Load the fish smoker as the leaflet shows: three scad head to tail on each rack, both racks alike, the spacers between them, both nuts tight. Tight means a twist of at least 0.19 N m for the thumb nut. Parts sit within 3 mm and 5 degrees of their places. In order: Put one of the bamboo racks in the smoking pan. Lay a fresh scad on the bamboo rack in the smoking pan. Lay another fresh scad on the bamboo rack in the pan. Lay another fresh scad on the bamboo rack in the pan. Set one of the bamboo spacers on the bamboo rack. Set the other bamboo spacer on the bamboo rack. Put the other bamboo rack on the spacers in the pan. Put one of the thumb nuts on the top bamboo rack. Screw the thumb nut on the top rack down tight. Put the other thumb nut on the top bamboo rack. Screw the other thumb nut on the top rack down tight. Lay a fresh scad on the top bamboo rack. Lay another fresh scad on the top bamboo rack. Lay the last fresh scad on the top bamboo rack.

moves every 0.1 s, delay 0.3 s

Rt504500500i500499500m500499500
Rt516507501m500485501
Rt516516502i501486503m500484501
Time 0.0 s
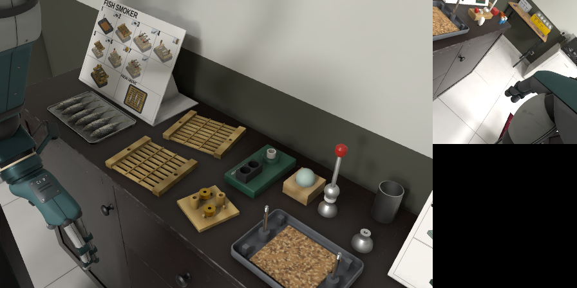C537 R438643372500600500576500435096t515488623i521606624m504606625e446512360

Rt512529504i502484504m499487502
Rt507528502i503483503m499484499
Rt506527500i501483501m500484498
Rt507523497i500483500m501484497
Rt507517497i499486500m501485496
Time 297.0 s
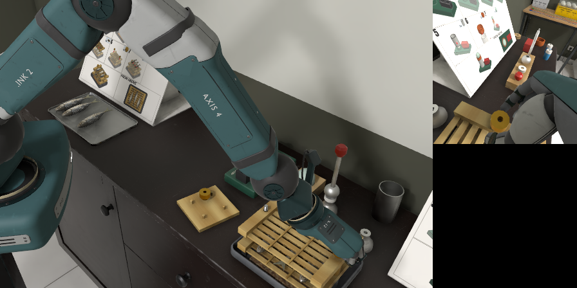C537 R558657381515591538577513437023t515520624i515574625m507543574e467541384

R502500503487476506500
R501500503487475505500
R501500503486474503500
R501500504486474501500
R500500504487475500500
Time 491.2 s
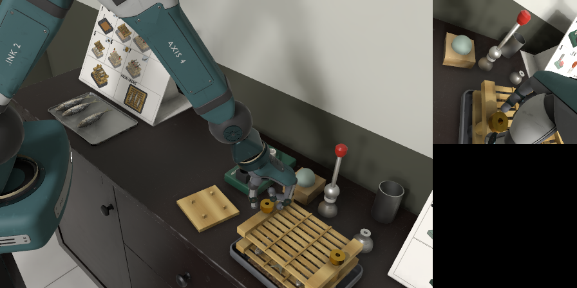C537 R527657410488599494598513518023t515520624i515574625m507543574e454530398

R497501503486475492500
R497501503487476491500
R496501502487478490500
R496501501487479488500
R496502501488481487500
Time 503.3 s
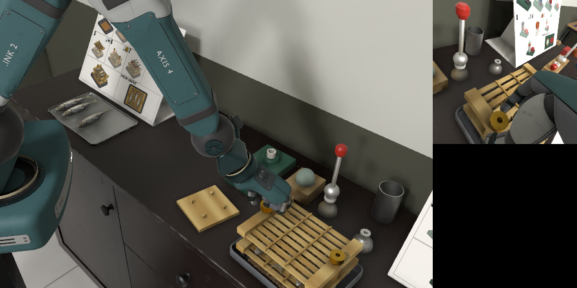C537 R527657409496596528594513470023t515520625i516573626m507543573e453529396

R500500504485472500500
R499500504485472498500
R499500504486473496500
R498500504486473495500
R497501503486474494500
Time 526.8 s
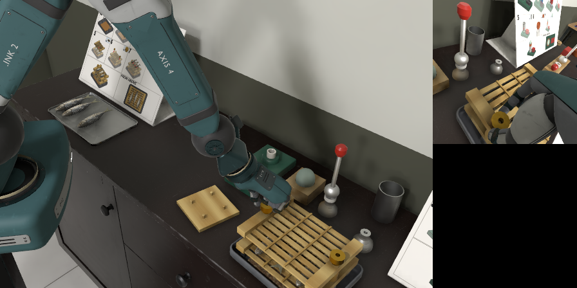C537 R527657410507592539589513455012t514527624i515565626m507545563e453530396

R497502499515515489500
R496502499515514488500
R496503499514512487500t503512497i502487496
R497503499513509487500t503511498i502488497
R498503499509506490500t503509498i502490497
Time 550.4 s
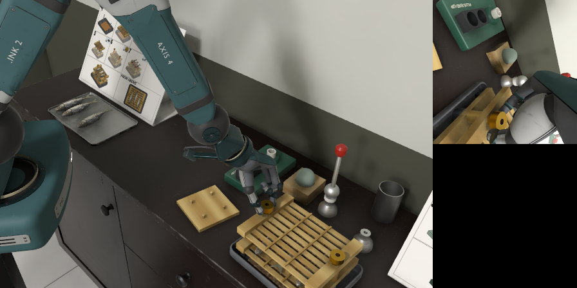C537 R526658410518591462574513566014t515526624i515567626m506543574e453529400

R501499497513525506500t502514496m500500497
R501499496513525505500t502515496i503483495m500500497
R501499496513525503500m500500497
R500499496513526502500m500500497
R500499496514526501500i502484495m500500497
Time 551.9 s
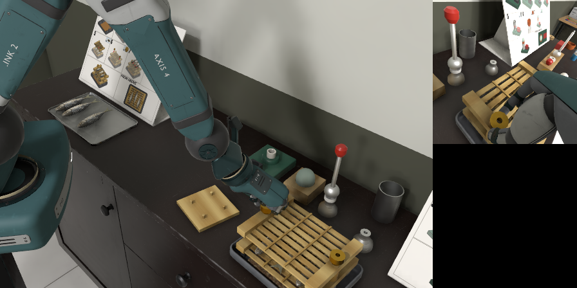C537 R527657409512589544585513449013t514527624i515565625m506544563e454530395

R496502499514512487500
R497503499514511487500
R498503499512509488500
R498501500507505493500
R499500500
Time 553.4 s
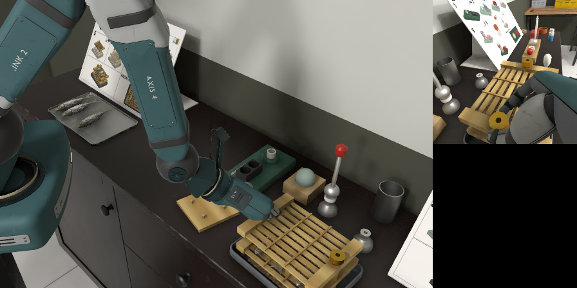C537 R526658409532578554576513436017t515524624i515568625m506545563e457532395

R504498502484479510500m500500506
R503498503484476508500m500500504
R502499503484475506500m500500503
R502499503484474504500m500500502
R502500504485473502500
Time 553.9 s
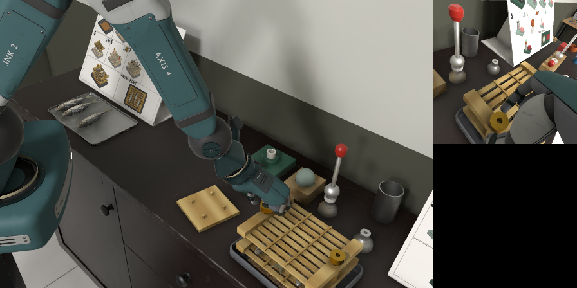C537 R527657409498595531593513465024t515520624i515573625m506544572e453530396

R501500504485472501500
R500500504485472500500
R498500504486473498500
R498500504486473496500
R498500504486473495500
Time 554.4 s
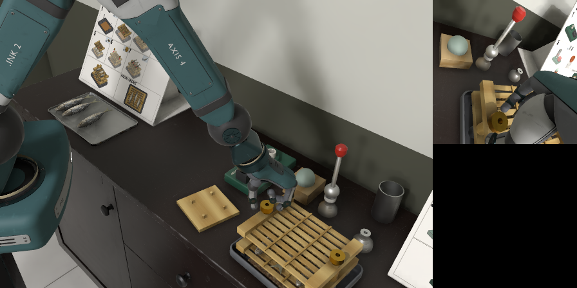C537 R527657410487599497598513513023t515520624i515573625m506544574e454530398

R498501503486474494500
R497501502486475492500
R497501502487476491500
R496501502487478490500
R496501502487479488500
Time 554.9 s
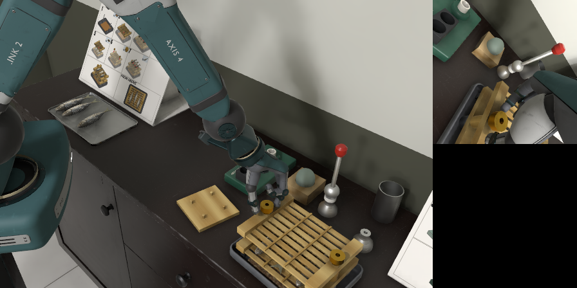C537 R526658410507595468582513556023t515520624i515573625m506544574e453530400

R496501501488481487500
R496502501489484486500
R497502501490486486500
R497502500491488486500
R498502500494493491500
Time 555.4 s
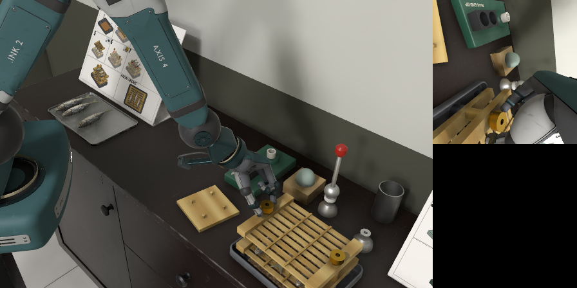C537 R526658410542579456559513580023t515520624i515573625m506544574e453530401

hold
R500500499
hold
R500500500501501501500t501505500i500495500
R501499500504505506500i500491500
R503498500507509511500i500496500
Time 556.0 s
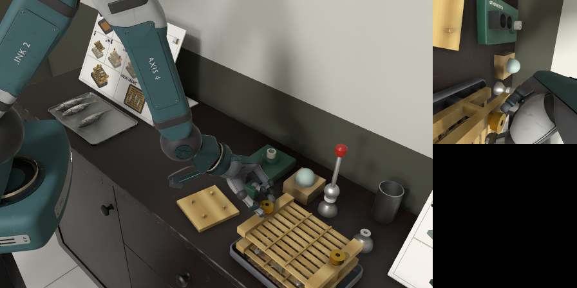C537 R526658410557569455551513585023t515520624i515573625m506544574e455532402

R504498500509512513500t500504500i500496500
R503498500510514514500i500501500
R503498499511516513500t500503500
R504498499512518512500t500501500i500498500
R504498499512520511500t501507498i501491498m500500498
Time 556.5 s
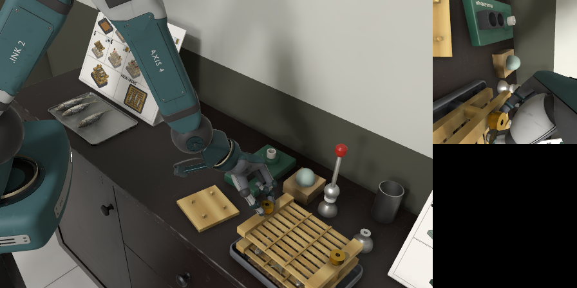C537 R526658410539582457561513578015t515526624i515567625m506544574e453530401

R503499499512521510500t501513496i502485496m500500497
R503499498512522508500t502515496i502485496m500500497
R503499498513524507500t502515496m500500497
R502499498513525506500m500500497
R501499497513525505500m500500497
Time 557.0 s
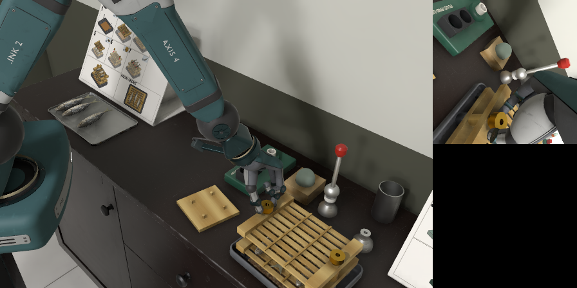C537 R527658410505595469583513554012t515527624i516565625m506544572e453530399

R501500497513525503500m500500497
R501500496513526502500
R500499496514526501500m500500497
R499500496514526500500
R498500496514525499500t504515496m500500497
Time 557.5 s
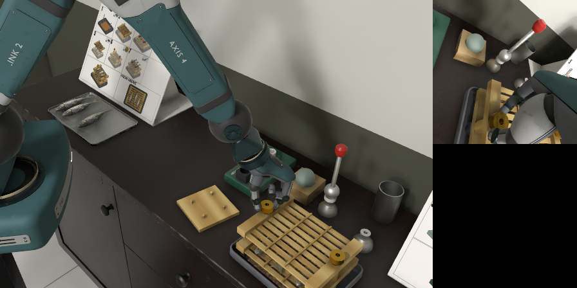C537 R527658410488599497598513514012t514527624i516565625m507544568e454530398

R498500496514525497500
R498501497514524495500
R498501497515523494500m500501499
R498501497515521493500
R497501497515520492500
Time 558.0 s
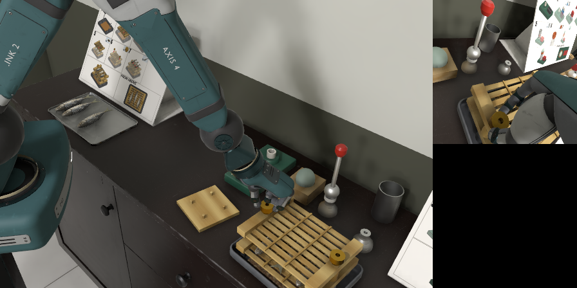C537 R527658410496596529594513469012t515528624i516565625m507544564e454530396

R497501498515518490500
R497501498515516489500
R497501498515514488500
R497502498514513488500
R497502498513511488500
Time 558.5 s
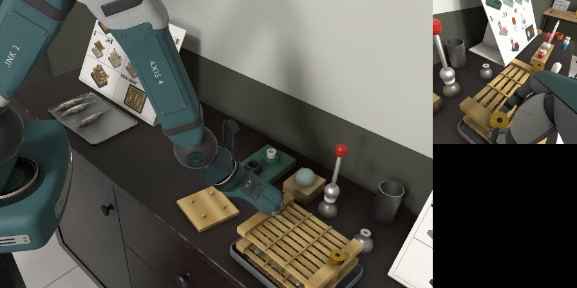C537 R526658409526582551579513440012t515528624i516565625m507545563e456531395

R497502498512508488500
R498501499507505492500
hold
hold
R501499500494496506500t502512497i501490497
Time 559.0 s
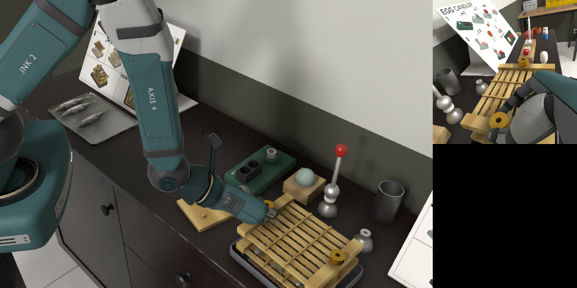C537 R526658409553559561568513428013t515527624i516565625m507545563e465539396

R502498500489492512500t501504499i500497499
R502497500486489514500t500499500i500502500
R503497501484487514500t499497500i500503500
R503497502484484514500t499496500i500505500
R503497502483482513500t499494500i499507500m500499505
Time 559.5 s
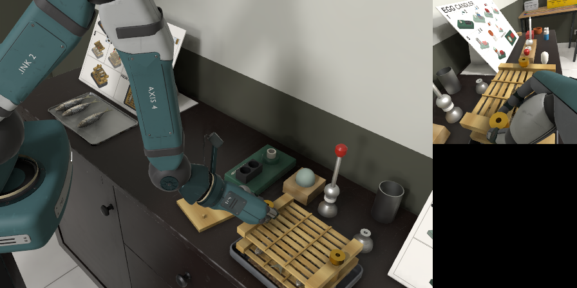C537 R526658409543570558572513431014t516526624i516565625m507545563e459534395

R503498502483480511500t500496500m500498507
R503498502483478510500t500498500m500498508
R503498503483476508500m500500506
R502498503484475506500m500501504
R502499503484474505500
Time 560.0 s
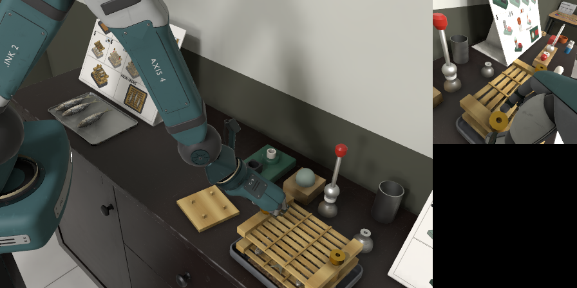C537 R527658409508591540588513454023t515520624i515573625m507543568e454530396

R501500504485473503500
R501500505485473501500m500500501
R500500504485472499500
R498500504486472498500
R498500504486473497500
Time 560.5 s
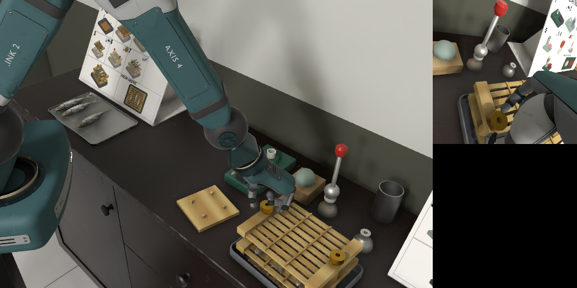C537 R527658409487599508599513498023t515520624i515573625m507544573e454530397

R498500504486473495500
R498501503486474494500
R497501502486475492500
R497501503487476491500
R496501502487478490500
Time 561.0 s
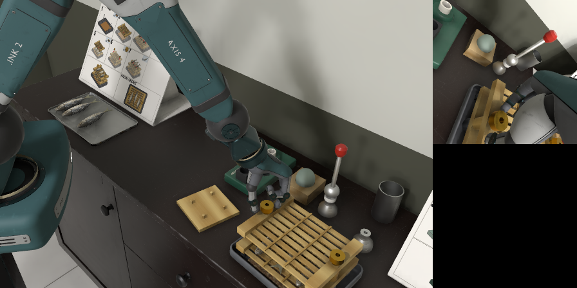C537 R526658410498597475589513545023t515520624i515573625m507543574e453530399

R497501501487480488500
R497501501488481487500
R496502501489483486500
R496502501490486486500
R497502500491488486500
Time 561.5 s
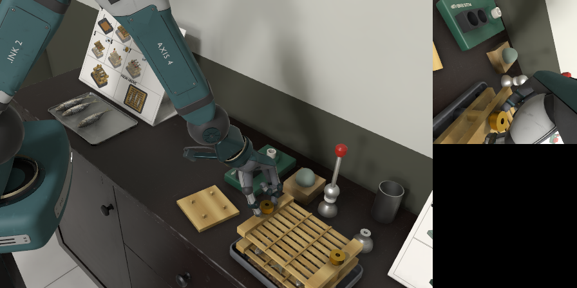C537 R526658410532585458565513575023t515520624i515573625m507543574e453530401

R499501500494493491500
hold
hold
R499501499
R500501499501501501500t500505500i500496500
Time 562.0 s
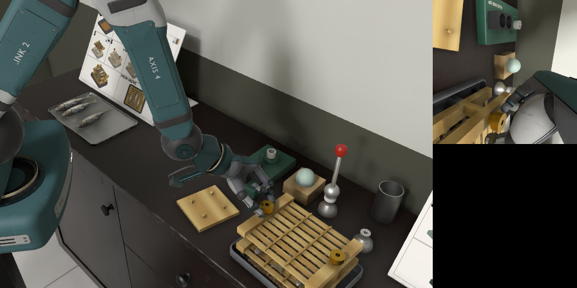C537 R526658410557569455551513585023t515520624i515573625m507543574e455532402

R501499500504505506500
R502498500507509511500t500505500i500496500
R503498499509512513500t500504500i500496500
R504498499510514514500t500504500i500496500
R504498499511516513500t500504500i500496500
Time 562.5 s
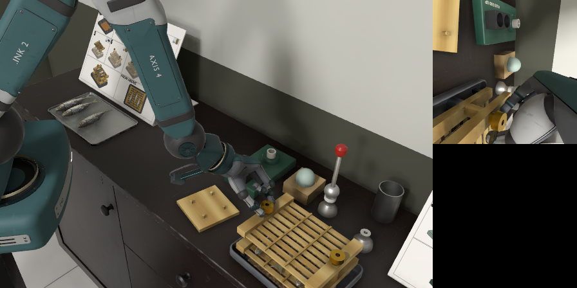C537 R526658410548576456556513582017t515524624i515570625m507543574e454530402

R503498499512518512500t500501500i500498500
R503498499512520511500t501506498i501493498m500500498
R503499498512521510500t502512496i502487496m500500497
R503499498513523508500t502514496i502486496m500500497
R502499498513524507500t502514496i502485496m500500497
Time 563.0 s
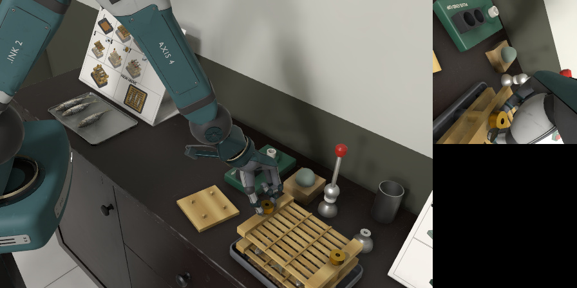C537 R526658410514592464576513564013t515527624i515568625m507543574e453530400

R502499497513524506500m500500497
R502499497513524505500m500500497
R501499496513525503500m500500497
R500499496513526502500
R500500496514526501500i501487496m500500497
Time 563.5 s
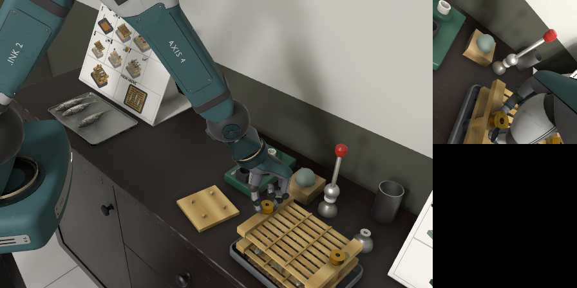C537 R527658410490599488595513527011t514528624i516566625m507544569e454530398

R499500496514526500500
R499499496514525498500t503514496m500500497
R499500496514524497500
R498500496515524496500
R497500496515523495500m500501499
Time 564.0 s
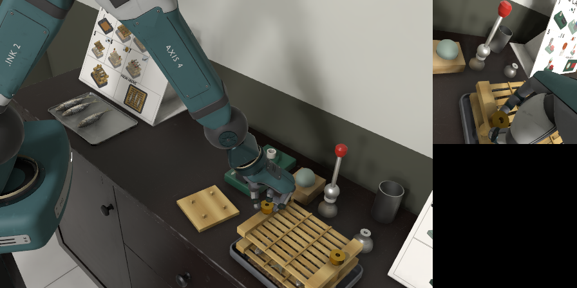C537 R527658410491598519597513482011t514529624i515566625m507544565e454530396

R497501497515521493500
R497501497515520491500
R497501497515518490500
R497502498515516489500
R497502498515515488500
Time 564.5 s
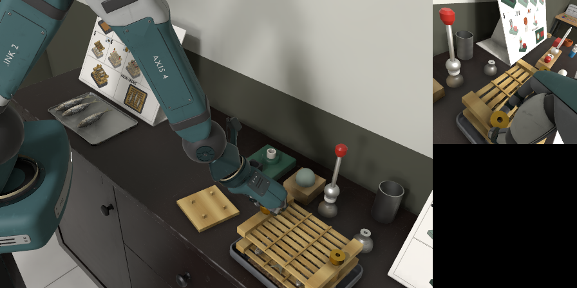C537 R526658409516587546583513446012t515528624i515566625m507545563e454530395

R497502498514513488500
R498502498513510488500
R498503499512508488500
R498502499507505492500
hold
